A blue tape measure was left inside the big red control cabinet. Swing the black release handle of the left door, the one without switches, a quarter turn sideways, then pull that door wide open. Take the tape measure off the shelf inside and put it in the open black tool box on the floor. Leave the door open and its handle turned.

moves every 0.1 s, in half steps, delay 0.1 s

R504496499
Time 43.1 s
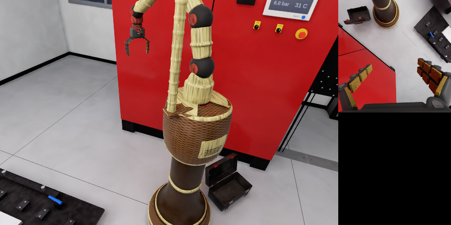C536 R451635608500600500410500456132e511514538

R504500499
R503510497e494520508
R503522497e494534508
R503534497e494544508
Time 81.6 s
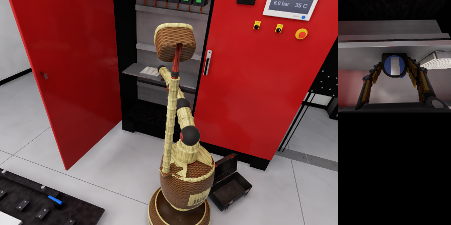C536 R511743753522561576404499528073e522695598

R501494492
hold
hold
R503478473e502466487
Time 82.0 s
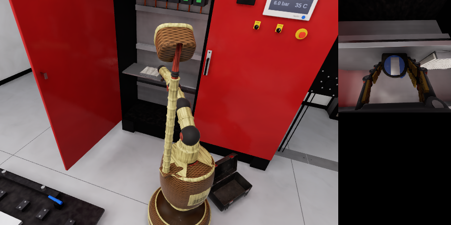C536 R511743752522561576404499529073e522694597

R506464447e507418465
R512454420
R516464403
R515472402
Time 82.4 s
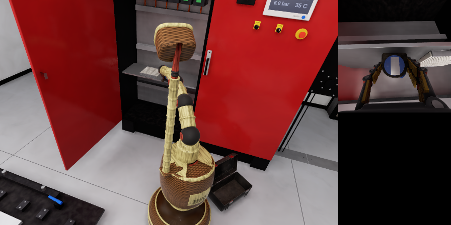C536 R513738740522560577404499528073e523676588

R513478406
R513482414
R511484427
R506488455499500498500
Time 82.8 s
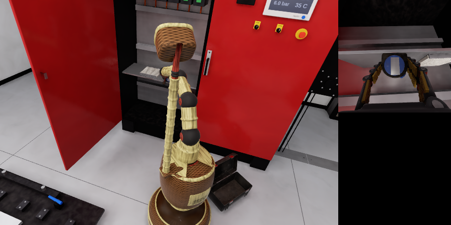C536 R516734720522560577404499528073e527658573

hold
hold
hold
hold
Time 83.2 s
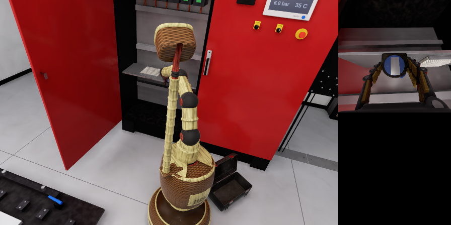C536 R516734717522561576404500528073e527655569

hold
R500490497
R500490500
hold
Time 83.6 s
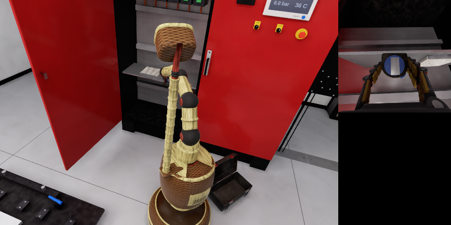C536 R516733717522561576404500528073e527655568

hold
hold
R524520482490500504500
R549548465479498510500
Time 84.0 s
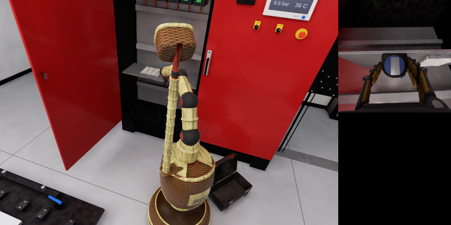C536 R517733717522561576404500528073e527655569

R564566455474496512500
R568568451472498514500
R569572448474498512500
R567574446475500511500
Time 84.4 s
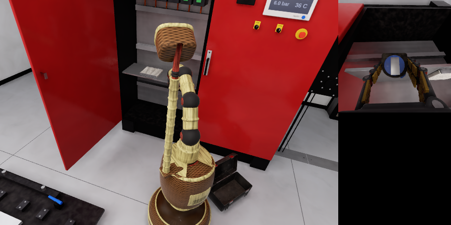C536 R530748708514576563404496527073e535651569

R566574442477500510500
R563570442478502508500
R565568441480504507500
R563568442483504505500
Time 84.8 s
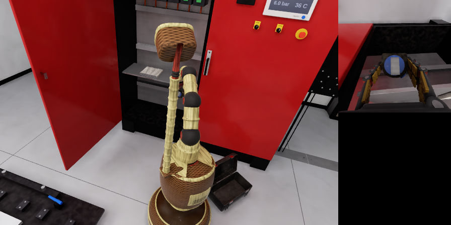C536 R545765696509586550404494528073e543650571

R564568439486506502500
R565566438487506501500
R568562441487506501500
R570562444489508499500
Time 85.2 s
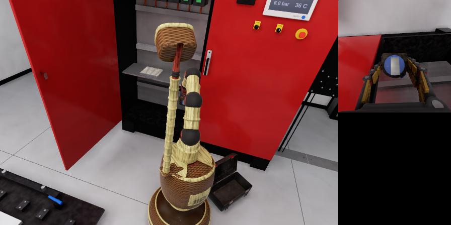C536 R559781683508591540405495532073e550652572

R574562445492510499500
R576560447493510498500
R577556448495508497500
R579554447496508498500
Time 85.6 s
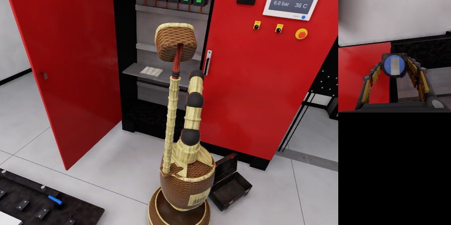C536 R576796672511594533408497539073e557657574

R580552446497510497500
R580550446497510497500
R580548446499510498500
R580550443499510498500
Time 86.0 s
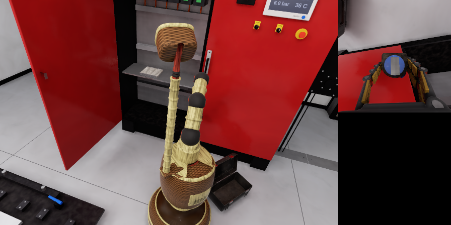C536 R594808660514594530411499545073e567661574

R581546440499510498500
R579544439502510499500
R578540437503512500500
R578540434502512499500
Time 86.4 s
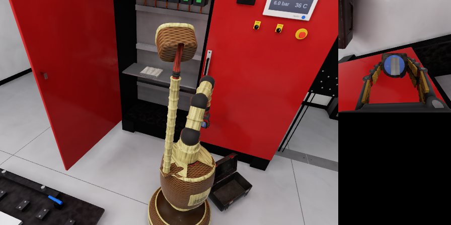C536 R611820647516594529414499552073e577667573

R578536434502512499500
R577536430502512499500
R577532427502512499500
R576530426502512499500
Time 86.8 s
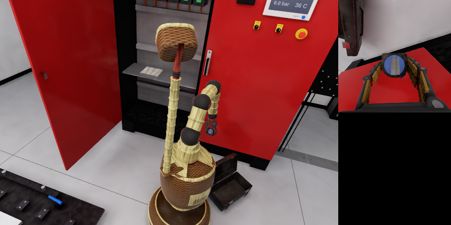C536 R628829632519594529419498559073e589672569

R574526424502510499500
R573526420502512499500
R572524418503512497500
R571522417502512496500
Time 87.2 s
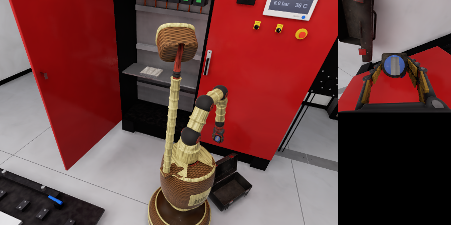C536 R645837615522593529425497566073e600677561

R569520415502512496500
R568518414502512496500
R567516412502512496500
R564516409500512494500
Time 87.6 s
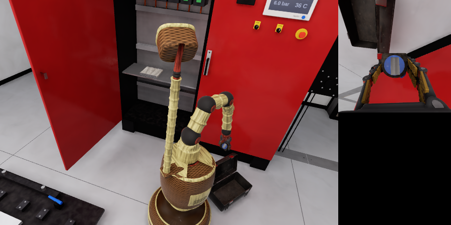C536 R660842597526592529431497572073e608683550

R563518408500512494500
R560518408500512494500e518534439
R560520408502514493500e517536440
R556522406502514493500e521536445
